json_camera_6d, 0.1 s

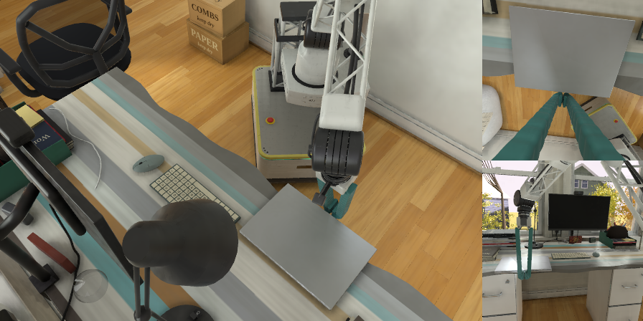R 274 137 1103, 21 38 90, -73 -55 40, 0. Camera 976, 0 -59 -81
{"arm": {"position": [0.274, 0.137, 1.103], "rotation": [-0.651, 0.742, -0.160, -0.729, -0.553, 0.404], "gripper": 0.000}}

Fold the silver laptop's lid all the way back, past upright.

{"arm": {"position": [0.271, 0.149, 1.114], "rotation": [-0.651, 0.742, -0.160, -0.729, -0.553, 0.404], "gripper": 0.000}}
